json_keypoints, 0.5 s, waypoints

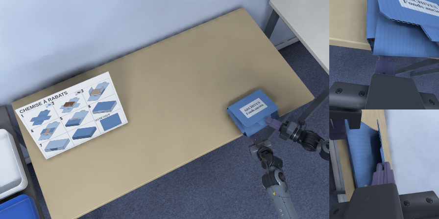R 326 -326 82, 88 -46 -14, 10 -12 99, 2. L 384 -260 11, 27 -76 -59, -88 -45 17, 0. Base. Camera 731 349 1520, 5 -42 -90, -99 -12 0
{"right": {"points": [221.1, -270.6, 98.9, 325.0, -324.5, 70.5, 327.3, -327.2, 92.6]}, "left": {"points": [350.6, -168.7, 82.0, 374.8, -264.4, 13.1, 392.3, -255.4, 9.6]}, "base": [0.0, 0.0, 0.000]}

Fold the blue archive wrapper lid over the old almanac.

{"right": {"points": [221.0, -272.6, 101.5, 324.7, -325.3, 69.6, 327.6, -328.4, 93.3]}, "left": {"points": [351.1, -168.7, 81.6, 375.9, -265.3, 14.1, 393.5, -256.3, 10.6]}}
